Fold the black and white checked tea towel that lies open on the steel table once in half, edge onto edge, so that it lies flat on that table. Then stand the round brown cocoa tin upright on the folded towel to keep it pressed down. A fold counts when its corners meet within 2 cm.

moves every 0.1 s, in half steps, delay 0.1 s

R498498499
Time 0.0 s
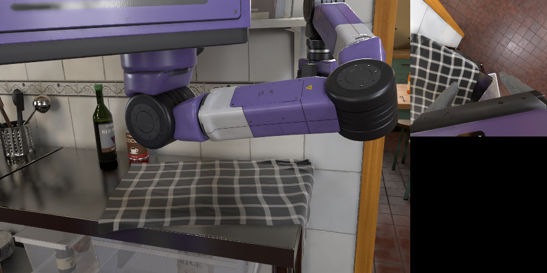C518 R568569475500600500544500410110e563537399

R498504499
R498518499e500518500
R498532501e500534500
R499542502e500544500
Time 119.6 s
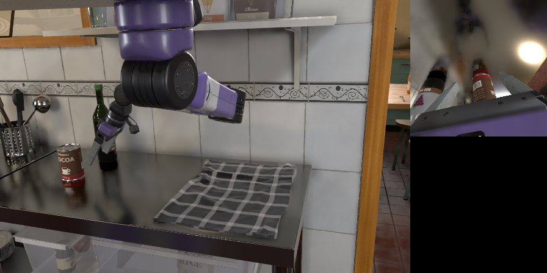C518 R400617565447584513476500403109e514565523

hold
hold
R490500499
R474504503
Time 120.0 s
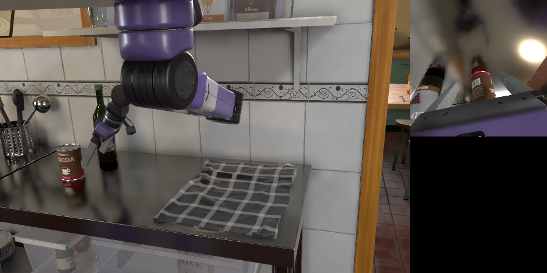C518 R397617566446583514476501403109e513566523

R454508510
R436512516
R429512516
R434510515
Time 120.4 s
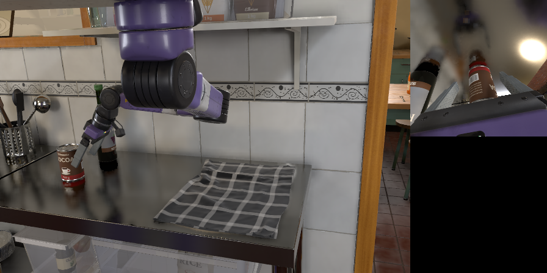C518 R386619569446583514476500403109e504566527

R443508512
R452506510
R462502509
R474500505
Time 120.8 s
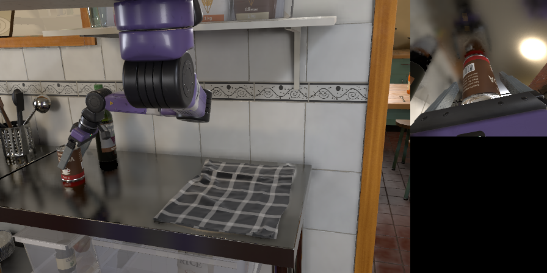C518 R375622571446583514476500403109e491566530

R487498501
hold
R499496498
R499498498500500500460
R501498498500500500460
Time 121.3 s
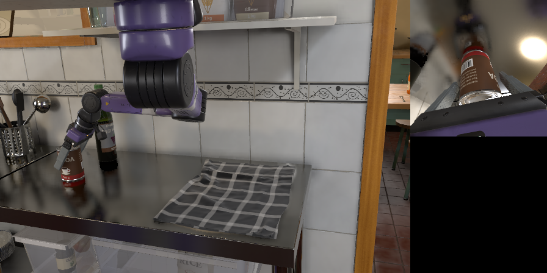C518 R371622572446583514476501403109e487565531

R501496498500500500460
R501496498500500500461
hold
hold
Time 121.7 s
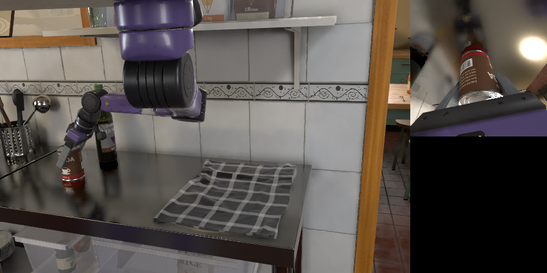C518 R371622572446583514476500403080e487565531

R501496498
R502486499
R505474497
R510458494e512490503
R521448491
